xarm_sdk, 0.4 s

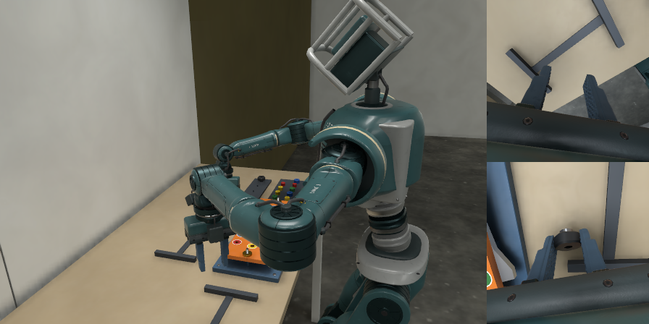R 530 -88 52, -6 17 -98, 95 30 0, 31. L 304 367 168, 0 0 -100, -68 -73 0, 44. Base. Camera -129 1049 699, 42 -84 -34, -90 -44 -4
right.set_servo_cartesian([529.5, -87.9, 52.4, -179.9, -10.1, 107.6])
right.set_gripper_position(240)
left.set_servo_cartesian([303.5, 367.3, 167.9, 180.0, 0.2, -42.7])
left.set_gripper_position(338)
base.move(0.0, 0.0, 0.0)

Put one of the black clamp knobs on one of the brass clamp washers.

right.set_servo_cartesian([530.3, -88.7, 51.4, -180.1, 7.6, 107.0])
right.set_gripper_position(149)
base.move(0.2, 0.0, 0.0)
